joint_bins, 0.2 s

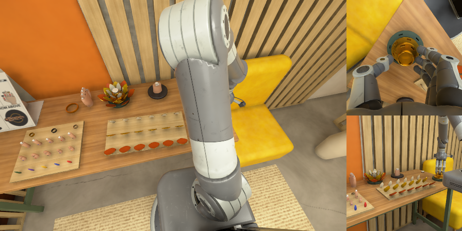R joints -28 29 -59 126 23 51 159, 443 -167 91, 0 0 -100, -67 75 0, 57, tips 0 -41 176, 30 39 178, 0 39 178, -30 39 178. Torso joints 658. Base. Head -10 56. Camera 11 144 771, 55 -10 -83, -17 -98 0

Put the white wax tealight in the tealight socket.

109 129 104 125 124 144 120 82 128 130 128 128 124 128 128 125 128 128 124 128 128 128 128 128 128 128
